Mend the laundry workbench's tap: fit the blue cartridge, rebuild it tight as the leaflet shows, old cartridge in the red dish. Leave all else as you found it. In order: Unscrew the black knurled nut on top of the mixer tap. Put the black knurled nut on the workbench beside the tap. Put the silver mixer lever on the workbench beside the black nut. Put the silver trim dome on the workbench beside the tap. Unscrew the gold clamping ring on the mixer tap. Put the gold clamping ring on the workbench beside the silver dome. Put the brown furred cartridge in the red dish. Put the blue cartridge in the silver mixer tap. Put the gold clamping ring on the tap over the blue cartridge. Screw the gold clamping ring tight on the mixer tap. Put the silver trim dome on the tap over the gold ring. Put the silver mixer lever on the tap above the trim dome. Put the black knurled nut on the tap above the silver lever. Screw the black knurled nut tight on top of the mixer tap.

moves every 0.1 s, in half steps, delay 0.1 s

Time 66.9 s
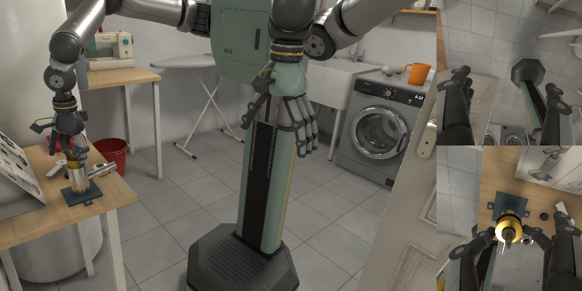C526 R398615442500600500427500569045t500467644i523581644m500530647r477585643e410510509 L530565386500600500427500569126t500576645i523426647m500426647r477426647e602479397

R502500504500602498500t500495500i500508495m500506499r500507495
R502498504500602500500t500494501i500512492m500507500r500512492
R502498504500602500500t500496500i500513491m500504500r500511491
R502498502500602500500t500499501i500512491r500509493
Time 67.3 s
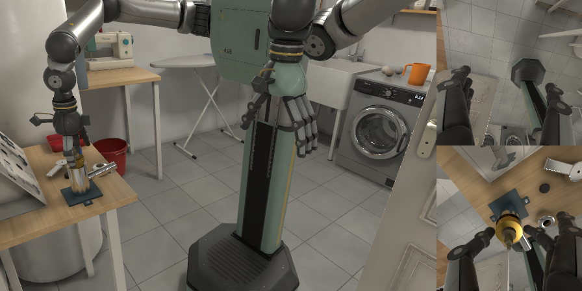C526 R398615442500600500497500600054t500463645i523590639m500535646r477593637e409516511 L530565386500600500427500569126t500576645i523426647m500426647r477426647e602479397

R502500502500602500500i500509494r500507494e500506498
R502500502500602500500i500506496r500505496e505494492
R502496500500602500500i500504497
R502498502500602500500e502504494
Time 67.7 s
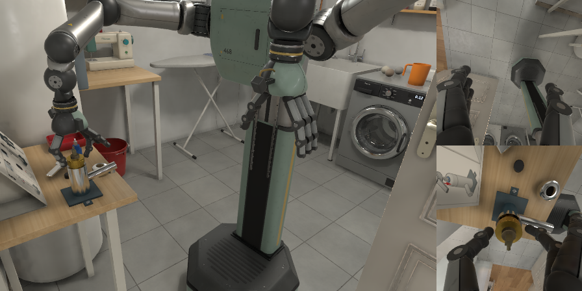C526 R399615442500600500576500565055t500463645i523602630m500536646r477602630e409517511 L530565386500600500427500569126t500576645i523426647m500426647r477426647e602479398

R500500504500604500500e502500494
R500498502500604500500e502498494
R500500502500602500500e502504494
R502498500500602500500e502502494
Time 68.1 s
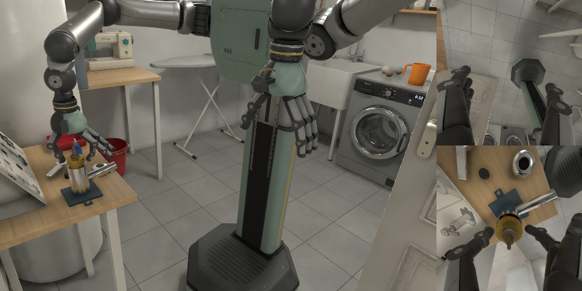C526 R398615442500600500600500502055t500463645i523602630m500536646r477602629e409517511 L530565386500600500427500569126t500576645i523426647m500426647r477426647e602479397

R502498502500602500500e500504498
R500498502500602500500e500502498
R500498504500604500500e500502498
R500496502500604500500e502494496
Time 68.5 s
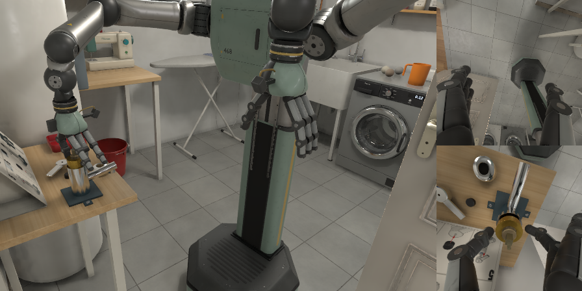C526 R398615442500600500572500431055t500463645i523602630m500536646r477602630e409517511 L530565386500600500427500569126t500576645i523426647m500426647r477426647e602478397

R502498502500602500500
R502498502500598500500e502504494
R500500504500588500500e502502494
R500498502500556500500
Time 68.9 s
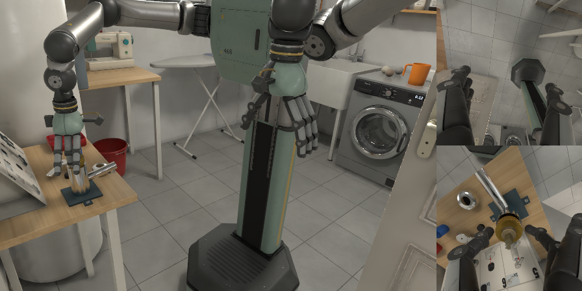C526 R398615442500600501505501400055t500463645i523602630m500536646r477602630e409517511 L530564385500600500427500569126t500576645i523426647m500426647r477426647e602478397

R502500502500526500500
R502498502498508500500
R500498504500502500500
R500498504
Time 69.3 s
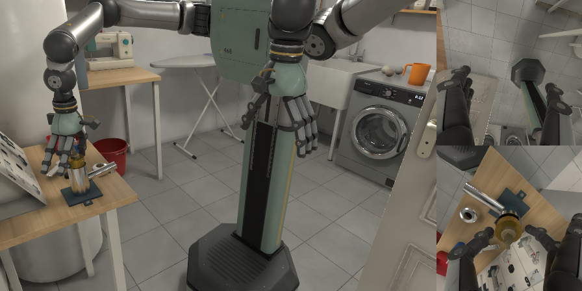C526 R398615442500600500485500401055t500463645i523602630m500536646r477602630e409518511 L530565386500600500427500569126t500576645i523426647m500426647r477426647e602478397

hold
hold
Rt500504500m500497501
Rt500505500m500493501
Rt500505499m500495500
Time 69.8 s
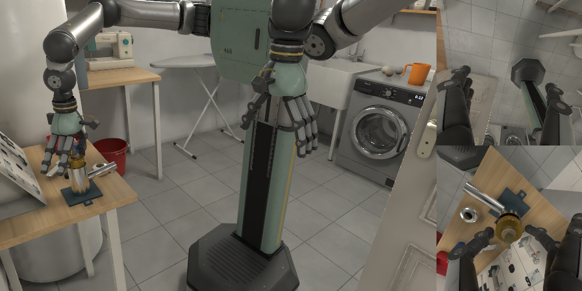C526 R398615442500600501485501401052t500464645i523602630m500535647r477602630e409518511 L530565386500600500427500569126t500576645i523426647m500426647r477426647e602478397

Rt500506500m500494500
Rt500505500m500495500
Rt500505499m500491498
Rt500515496i500497502m500476492r500496503
Rt500524492i500494505m500465485r500494505
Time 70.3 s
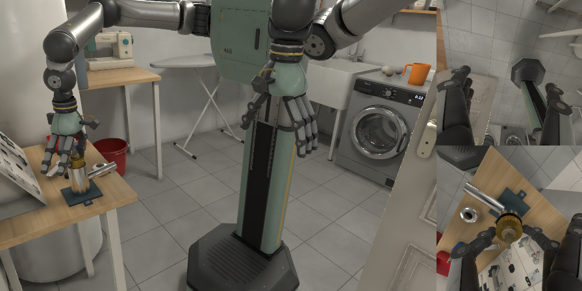C526 R398615442500600501485501401042t500469645i523602630m500529647r477602630e409518511 L530565386500600500427500569126t500576645i523426647m500426647r477426647e602478397

R502498502498486500500t500521493i500492507m500469488r500494505
R502498502498460500500i500494505m500470489r500494505
R502498502500432500500t500519494i500495503m500472490r500494505e507480490
R502498502500412500500t500518495i500496503m500473491r500493505
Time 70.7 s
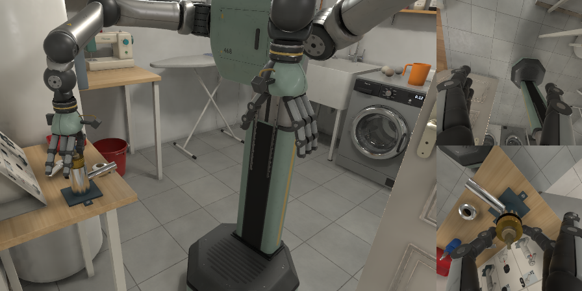C526 R398615442500600500506500400040t500470645i523593637m500528646r477595636e409515510 L530565386500600500427500569126t500576645i523426647m500426647r477426647e602479397

R502498502500400500500t500517495m500474491r500494504
R502498502500398500500m500475492
R502498502500396500500t500516496r500496502
R502498504500398500500r500496502
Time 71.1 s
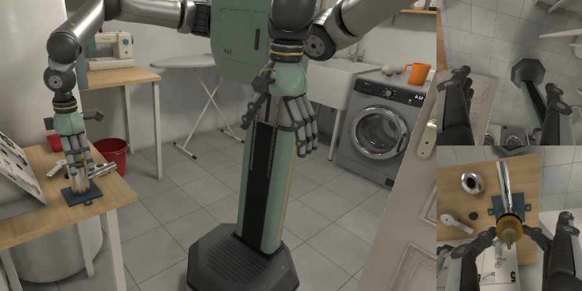C526 R398615442500600500573500431040t500470645i523589640m500528646r477588640e410511509 L530565386500600500427500569126t500576645i523426647m500426647r477426647e602479397

R502498504500396500500m500476492r500496502
R502498504500398500500i500499500r500495502e502500496
R502498504498396500500
R500498504498398500500t500516496m500477493r500495502e500504498
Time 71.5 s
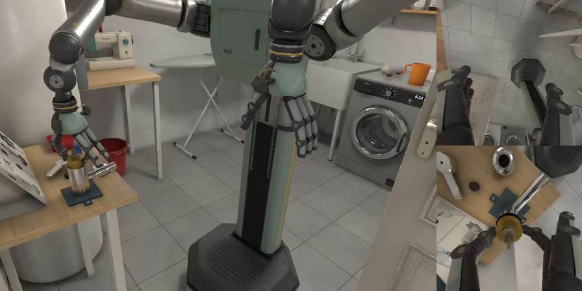C526 R398615442500600500600500504040t500470645i523588641m500528646r477582643e411509509 L530565385500600500427500569126t500576645i523426647m500426647r477426647e602479398

R500498504500396502500i500496502r500496502e500506496
R500498504500396500500i500494503e502502494
R500498504500398500500e502502494
R500498504500398500500t500515496i500495503e502500496
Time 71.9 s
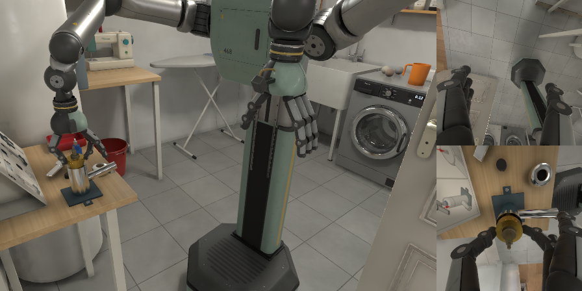C526 R399615442500600499568500574040t500470645i523584642m500528646r477578645e411509509 L530565385500600500427500569126t500576645i523426647m500426647r477426647e602479397

R500498504500396500500i500495502e500506498
R500498504500398502500e500506498
R500498504500396500500e502500496
R500498504500396500500e502502494
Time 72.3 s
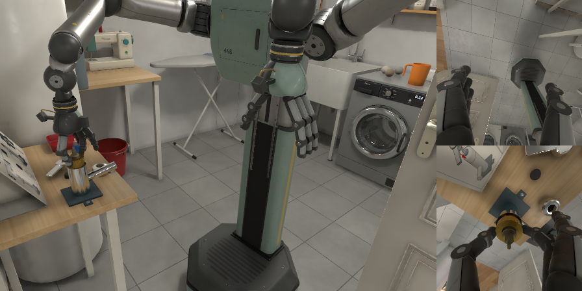C526 R399615442500600500485500599040t500470645i523578645m500528646r477578645e411509509 L530565385500600500427500569126t500576645i523426647m500426647r477426647e602479397

R500498504498398500500
R500498504498398500500e500504498
R498498502500396500500
R498498502500396500500
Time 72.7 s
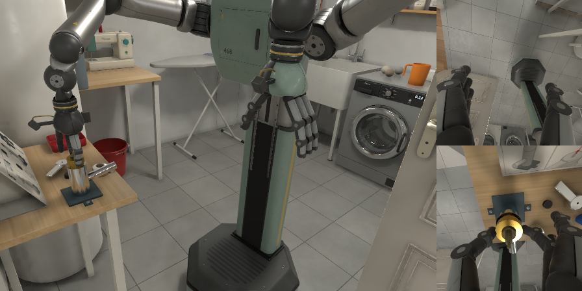C526 R399615442501600500426501567040t500470645i523578645m500528646r477578645e411508509 L530565386500600500427500569126t500576645i523426647m500426647r477426647e602479397

R500498502500418502500
R500498502500462500500
R500498502500492500500
Rm500478493
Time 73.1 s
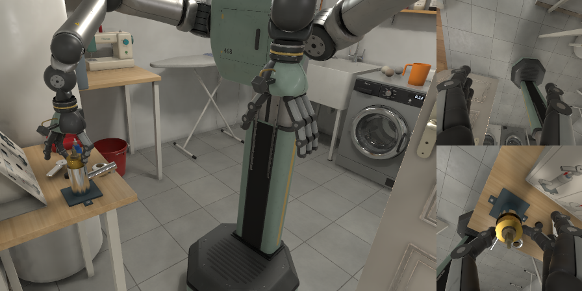C526 R398614442501600500404501527040t500470645i523578645m500528646r477578645e412506507 L530565385500600500427500569126t500576645i523426647m500426647r477426647e602479397

hold
R500498502498502500500t500508498m500489497
R500498502498506500500t500499500m500499500
R500498502500514500500m500501500
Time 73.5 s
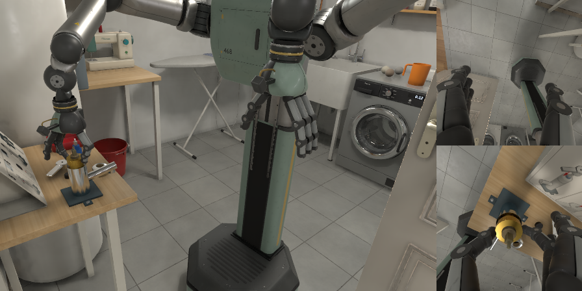C526 R398614442500600500404500528041t500469645i523578645m500528646r477578645e412506508 L530565386500600500427500569126t500576645i523426647m500426647r477426647e602479397

R500498502500526500500
R500498502500550500500t500499500m500501500
R500500504500578500500
R502500504500596500500t500496500i500502499m500505500r500502499
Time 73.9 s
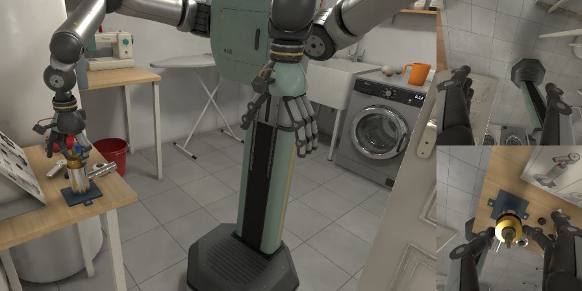C526 R398614442500600500416500555045t500467645i523578645m500530647r477578645e411509509 L530565385500600500427500569126t500576645i523426647m500426647r477426647e602479397

R502500504500602500500t500494500i500512494m500506500r500513493
R502498504500604500500t500495500i500517491m500505500r500514492
R502498502500604500500t500498500i500516490r500514492
R502498502500602500500i500512492r500512491
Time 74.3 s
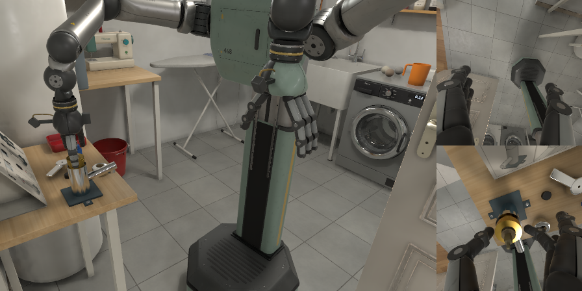C526 R398614442500600500479500598055t500462645i523592638m500535647r477589639e409514511 L530565386500600500427500569126t500576645i523426647m500426647r477426647e602479397

R502500502500602500500i500507494r500511492
R502500502500604500500i500508493e502504494
R502498504500602500500r500505496
R500496502500602500500i500504496e502500494
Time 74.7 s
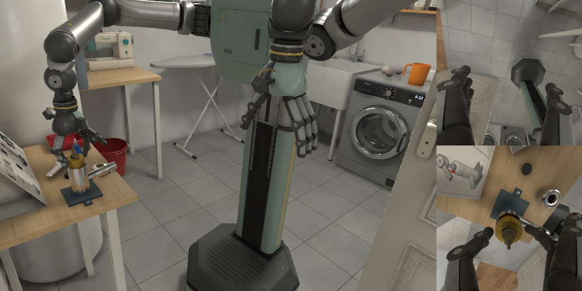C526 R398614442500600500555500584055t500462645i523599632m500535647r477602630e409517511 L530565386500600500427500569126t500576645i523426647m500426647r477426647e602479397

R500500504500604500500i500503497
R502498500500602500500i500503497e502500494
R502500502500602500500
R500496502500602500500e502496496
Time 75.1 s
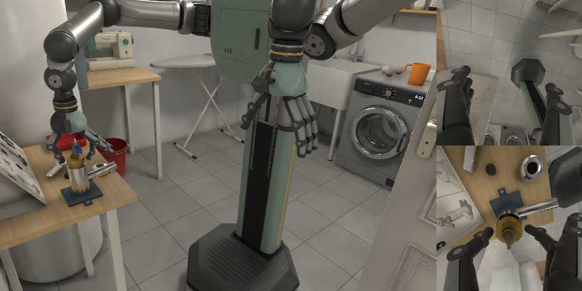C526 R398615442500600500598500521055t500462645i523600632m500535647r477603629e409517511 L530565386500600500427500569126t500576645i523426647m500426647r477426647e602478397

R502498504500604500500e502494496
R502496502500604500500e502496496
R502500502500602500500e502502494
R500500502500602500500e502502494
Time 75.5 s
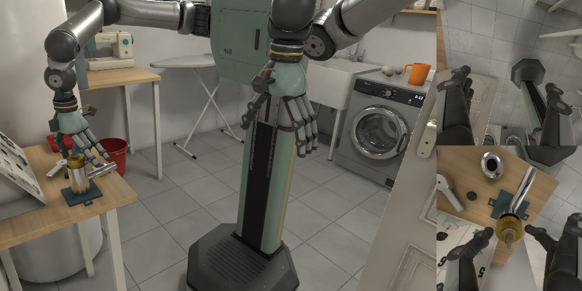C526 R398614442500600500583500445055t500462645i523600632m500535647r477603629e409516511 L530565386500600500427500569126t500576645i523426647m500426647r477426647e602479398

R500498502500604500500e502504494
R500498502500604500500e500504498
R500500502500602500500e502502494
R500500502500602500500e502502494
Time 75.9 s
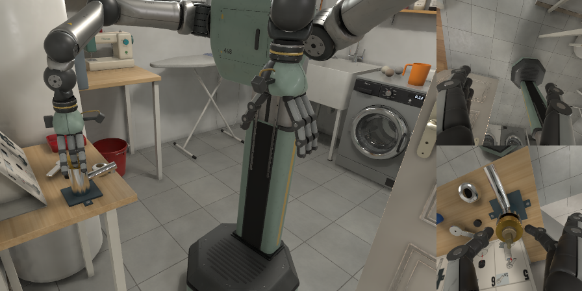C526 R398614442500600501520501402055t500462645i523600632m500535647r477603629e409517511 L530565386500600500427500569126t500576645i523426647m500426647r477426647e602479397

R502498502500602500500e500504498
R502498504500604500500e500506498
R500498504500602500500e500504498
R500498502498578500500e502498496
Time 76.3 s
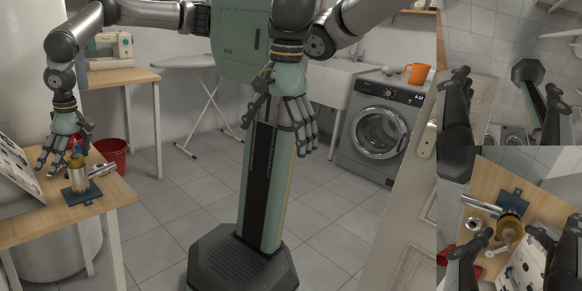C526 R398614442500600501444501417055t500462645i523600632m500535647r477603629e409517511 L530565386500600500427500569126t500576645i523426647m500426647r477426647e602478397

R500498502498538500500
hold
hold
R502500502
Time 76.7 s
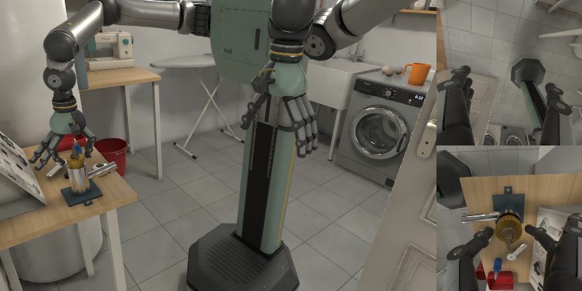C526 R398614442500600500424500435055t500462645i523600632m500535647r477603629e409517511 L530565386500600500427500569126t500576645i523426647m500426647r477426647e602479397

hold
hold
hold
R502500502
hold
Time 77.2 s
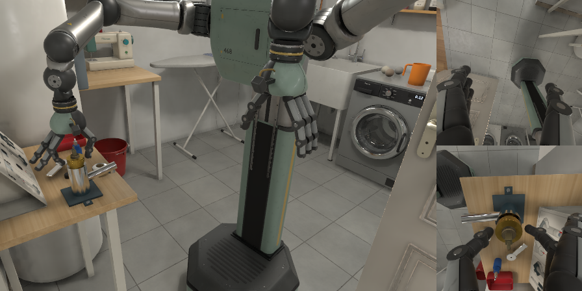C526 R398615442500600500425500434055t500462645i523600632m500535647r477603629e409517511 L530565386500600500427500569126t500576645i523426647m500426647r477426647e602479397

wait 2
Rt500504500i500503497m500496500
Rt500505500m500495500
Rt500505500m500495500
Rt500505500i500503497m500495500
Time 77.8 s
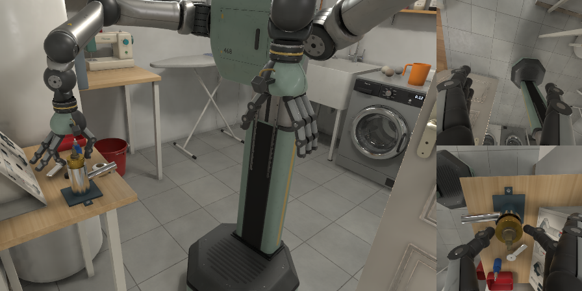C526 R398615442500600500425500434048t500466645i523599632m500531647r477603629e409517511 L530565386500600500427500569126t500576645i523426647m500426647r477426647e602479397

Rt500505500m500495500
Rt500502500m500499500
Rt500511497i500502498m500484495r500498501
Rt500521493i500499501m500469488r500496504
R500498502500486500500t500525491i500496503m500463484r500493506
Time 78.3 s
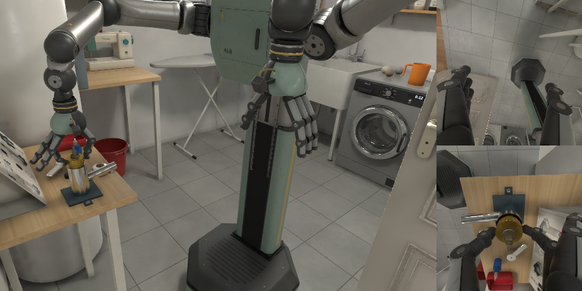C526 R398615442501600500425500434041t500469645i523598633m500528646r477599632e409517511 L530565386500600500427500569126t500576645i523426647m500426647r477426647e602479397

R500496502500460500500t500523492i500494504m500466486r500493506
R502496502500434500500i500494504m500466487r500493505e507482490
R502496502500412500500t500522493i500493504m500468488r500494504
R502496502500402502500t500521494i500493504m500469489r500495503
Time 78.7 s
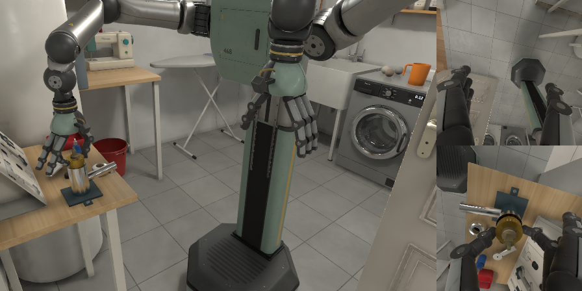C526 R398615442500600500463501407040t500470644i523591638m500528646r477591638e410514510 L530565386500600500427500569126t500576645i523426647m500426647r477426647e602479398

R502496502500398500500t500520494i500493504m500470489r500494504e509478489
R502496502500398500500i500493504r500494504
R502496502500398500500i500493504m500471489r500495503
R502496502500398500500i500494503m500471490r500498501e505498492
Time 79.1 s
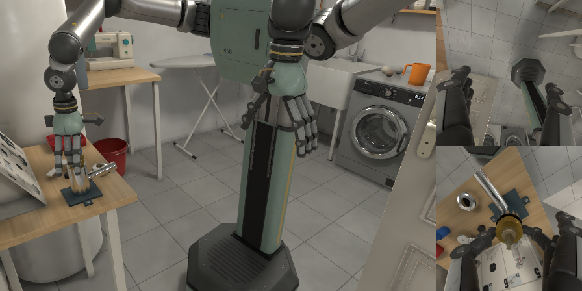C526 R398615442500600500538500407040t500470644i523582643m500528646r477585642e411509509 L530565386500600500427500569126t500576645i523426647m500426647r477426647e602479397

R502496502500398500500
R502496502500398500500t500519495i500497501r500499500e500506498
R502496502500396500500
R502496504500398500500m500472490r500498501e500506498
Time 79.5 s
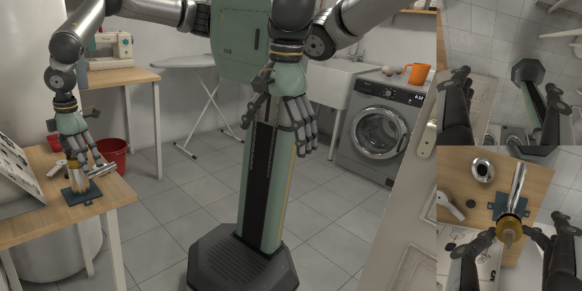C526 R398615442500600500592500461040t500470645i523578645m500528646r477583643e411509509 L530565386500600500427500569126t500576645i523426647m500426647r477426647e602479397

R502496502500398500500r500497501
R502496502500400500500t500519495m500473491r500497502e502500496
R502496502498398500500t500518495m500474491r500497501e500504498
R502496502498398500500r500497501
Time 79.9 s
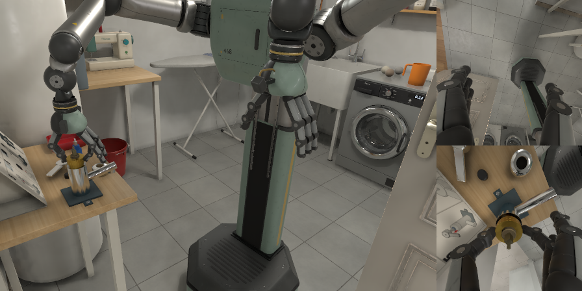C526 R399615442500600500593500537041t500469645i523577645m500528646r477580644e411509509 L530565386500600500427500569126t500576645i523426647m500426647r477426647e603479397

R502496502500398500500r500499500e502500496
R502496502500398502500r500499500
R502496502500400500500e500506498
R502496502500398500500
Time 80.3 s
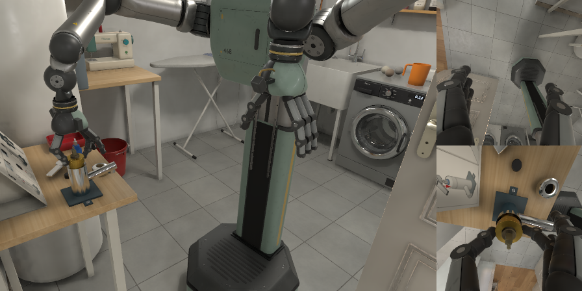C526 R399615442500600500540500592040t500469645i523577645m500528646r477578645e411509509 L530565386500600500427500569126t500576645i523426647m500426647r477426647e602479397

R500496502500398500500e502500496
R502496502500396500500e500506498
R502496502500398500500
R502496502498398500500t500517495m500475492e502502494
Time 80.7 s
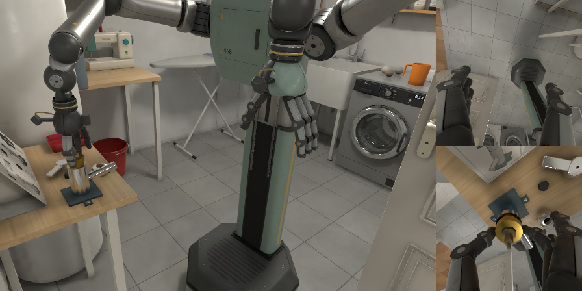C526 R398614442500600500455500589040t500470645i523577645m500528646r477578645e411508508 L530565386500600500427500569126t500576645i523426647m500426647r477426647e603479397

R502496502498398500500e500504498
R502496502500400500500e500506498
R502496502500396500500
R500496502500420500500
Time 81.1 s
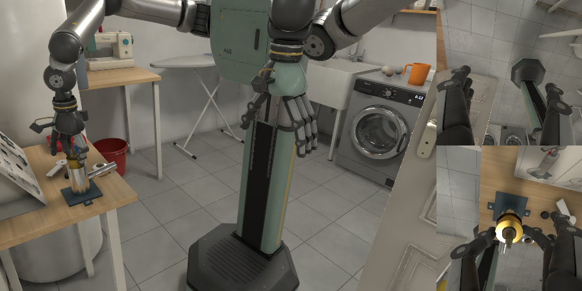C526 R398614442501600500409501541041t500470645i523577645m500528646r477578645e411508508 L530565386500600500427500569126t500576645i523426647m500426647r477426647e603479397

R502496502500462500500m500475492
Rt500516496
hold
hold
hold
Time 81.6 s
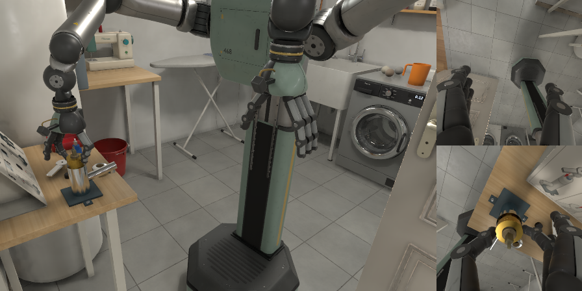C526 R399614442501600500403501526041t500470645i523577645m500528647r477578645e412507508 L530565386500600500427500569126t500576645i523426647m500426647r477426647e602479397

hold
R502494502
hold
Rt500515496m500476492
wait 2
R502494502498504500500t500508498m500488497
R502494502498510500500t500501500m500499500
R502496504500520500500t500499500m500501500
